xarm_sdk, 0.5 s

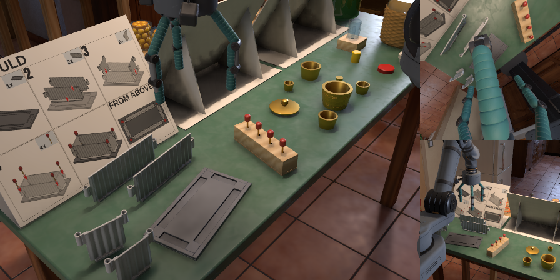R 590 37 244, 0 0 -100, 0 -100 0, 128. Base. Camera 105 521 614, 55 -60 -58, -75 -66 -2
arm.set_servo_cartesian([590.4, 36.9, 244.3, -179.9, 0.0, 0.0])
arm.set_gripper_position(850)
base.move(0.0, 0.0, 0.0)

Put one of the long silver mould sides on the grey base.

arm.set_servo_cartesian([590.6, 37.4, 244.2, -180.0, 0.0, 0.0])
base.move(1.0, 93.4, 0.0)
